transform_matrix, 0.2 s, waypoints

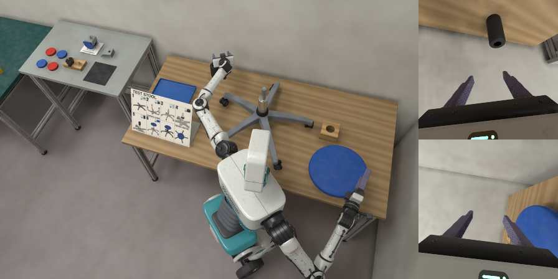R 577 -201 267, 86 50 0, 0 0 -100, 90. L 395 925 230, 30 82 -48, -94 35 0, 86. Base. Camera -278 -463 1806, 17 47 -87, 88 -47 -9
right matrix: 0.503 0.002 0.864 0.577 -0.864 -0.003 0.503 -0.201 0.003 -1.000 0.000 0.267; gripper: 0.090
left matrix: -0.168 -0.938 0.304 0.395 -0.450 0.348 0.822 0.925 -0.877 0.001 -0.481 0.230; gripper: 0.086
base: 0.000 0.000 0.000

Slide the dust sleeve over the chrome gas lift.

right matrix: 0.502 0.002 0.865 0.577 -0.865 -0.006 0.502 -0.202 0.006 -1.000 -0.001 0.267
left matrix: -0.192 -0.922 0.336 0.380 -0.446 0.387 0.807 0.954 -0.874 0.005 -0.486 0.201
